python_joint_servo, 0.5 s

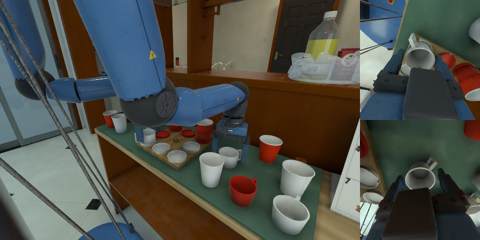R joints 3 7 81 0 -88 -21, 477 -237 50, 0 0 -100, 30 -95 0, 90. L joints -24 -8 101 0 -93 131, 361 88 68, 0 0 -100, 96 28 0, 83. Torso joints 711. Base. Camera -3 -444 393, 68 63 -38, 67 -74 -2
right.servo_j([0.055, 0.123, 1.419, 0.001, -1.541, -0.364])
right.gripper.move(0.090)
left.servo_j([-0.426, -0.132, 1.759, 0.001, -1.626, 2.281])
left.gripper.move(0.083)
torso.move(0.711)
base.move(0.000, 0.000, 0.000)

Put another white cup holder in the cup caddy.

right.servo_j([0.055, 0.122, 1.422, 0.001, -1.541, -0.364])
right.gripper.move(0.068)
left.gripper.move(0.082)
